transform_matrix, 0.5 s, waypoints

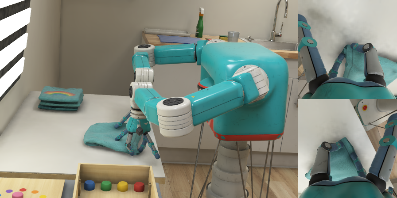R 378 -35 754, 0 -1 -100, -21 98 -1, 29, tips 0 -21 123, 96 0 108, 0 20 123, -94 0 110. L 392 186 752, 0 0 -100, 69 72 0, 25, tips 0 20 123, 96 0 108, 0 -19 122, -96 0 108. Base. Camera 447 1573 1343, -6 -96 -28, -100 4 8
right matrix: -0.977 -0.211 0.004 0.378 -0.211 0.977 -0.009 -0.035 -0.002 -0.009 -1.000 0.754; gripper: 0.029; thumb: 0.000 -0.021 0.123; index: 0.096 0.000 0.108; middle: 0.000 0.020 0.123; ring: -0.094 0.000 0.110
left matrix: -0.720 0.694 0.002 0.392 0.694 0.720 0.000 0.186 -0.001 0.001 -1.000 0.752; gripper: 0.025; thumb: 0.000 0.020 0.123; index: 0.096 0.000 0.108; middle: 0.000 -0.019 0.122; ring: -0.096 0.000 0.108
base: 0.000 0.000 0.000

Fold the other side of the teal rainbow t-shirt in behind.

right matrix: -0.977 -0.212 0.001 0.378 -0.212 0.977 -0.011 -0.036 0.001 -0.011 -1.000 0.751; gripper: 0.000; thumb: 0.000 0.002 0.110; index: 0.091 0.000 0.113; middle: 0.000 -0.009 0.104; ring: -0.091 0.000 0.113
left matrix: -0.720 0.694 0.000 0.393 0.694 0.720 0.003 0.187 0.003 0.002 -1.000 0.749; gripper: 0.000; thumb: 0.000 0.000 0.113; index: 0.091 0.000 0.112; middle: 0.000 0.006 0.109; ring: -0.091 0.000 0.112
